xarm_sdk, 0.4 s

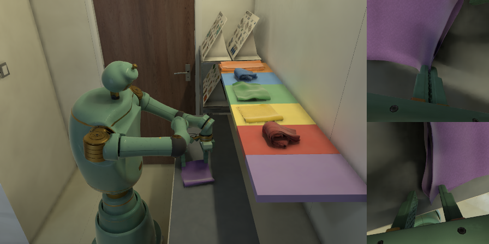R 369 59 878, 9 -35 -93, 20 -91 36, 36. L 488 70 896, 1 -14 -99, -22 96 -14, 2. Base. Camera 525 -1073 1767, -11 87 -49, 99 11 -3
right.set_servo_cartesian([368.8, 59.4, 878.0, 158.8, -0.9, 12.7])
right.set_gripper_position(276)
left.set_servo_cartesian([488.1, 69.8, 896.3, -172.0, -1.3, -167.2])
left.set_gripper_position(17)
base.move(0.0, 0.0, 0.0)

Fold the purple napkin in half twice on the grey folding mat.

right.set_servo_cartesian([368.9, 58.0, 878.1, 158.8, -1.0, 12.7])
right.set_gripper_position(207)
left.set_servo_cartesian([488.1, 69.7, 896.3, -171.9, -1.3, -167.2])
left.set_gripper_position(24)
